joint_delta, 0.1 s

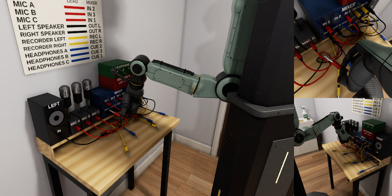R joints -60 -5 110 -9 -91 90, 289 365 118, -31 42 -85, 82 -34 -46, 0, tips 22 46 129, 26 65 131, 8 54 76, -14 51 68. Torso joints 789. Base. Camera -464 469 539, 88 -25 -39, -27 -96 2

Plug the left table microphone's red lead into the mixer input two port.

R533497504484504629500t501510495i501491495m500500500r500500500 B500500500
